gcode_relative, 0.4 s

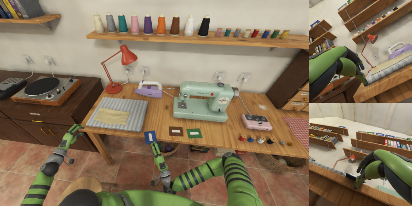R 443 72 1, 87 46 -18, 16 8 98, 33, tips 15 17 147, 23 64 144, 6 65 144. L 458 559 61, 87 -4 -50, -50 3 -87, 32, tips 15 -17 147, 23 -64 144, 6 -64 143. Camera 52 12 787, 71 9 -70, 13 -99 0

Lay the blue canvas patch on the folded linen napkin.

T1 G91 G1 X0.8 Y0.3 Z-1.4 A0.1 B-0.3 C-0.3 S32.6
T2 G91 G1 X0.0 Y0.0 Z0.0 A0.0 B0.0 C0.0 S31.9
